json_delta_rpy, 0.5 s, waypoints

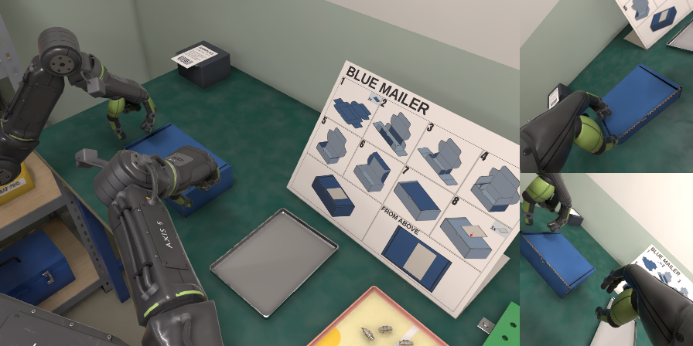R 455 -145 941, 25 8 -97, 92 30 26, 33, tips 14 23 124, 24 71 125, 6 71 125, -10 40 66, -22 39 60. L 481 93 933, -8 2 -100, -99 12 8, 38, tips 15 -21 125, 24 -73 125, 7 -73 125, -10 -40 66, -21 -39 59. Base. Camera 153 -623 1506, 51 52 -69, 71 -70 0

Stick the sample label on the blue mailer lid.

{"right": {"position": {"x": 0.4, "y": 4.7, "z": 0.4}, "rotation": {"roll": -0.2, "pitch": 0.0, "yaw": 0.1}, "thumb": {"thumb_x": 0.1, "thumb_y": -0.3, "thumb_z": 0.0}, "index": {"index_x": 0.0, "index_y": -0.6, "index_z": 0.0}, "middle": {"middle_x": -0.1, "middle_y": -1.5, "middle_z": -0.1}, "ring": {"ring_x": -0.1, "ring_y": 0.7, "ring_z": -0.9}, "little": {"little_x": 0.2, "little_y": -0.1, "little_z": 0.0}}, "left": {"position": {"x": 0.4, "y": 5.2, "z": -0.9}, "rotation": {"roll": -0.2, "pitch": 0.0, "yaw": 0.1}, "grip": 0.38, "thumb": {"thumb_x": 0.1, "thumb_y": 0.1, "thumb_z": 0.0}, "index": {"index_x": 0.1, "index_y": 0.5, "index_z": -0.2}, "middle": {"middle_x": 0.0, "middle_y": -0.2, "middle_z": 0.0}, "ring": {"ring_x": -0.1, "ring_y": 0.0, "ring_z": 0.1}, "little": {"little_x": 0.6, "little_y": 0.0, "little_z": 0.2}}}
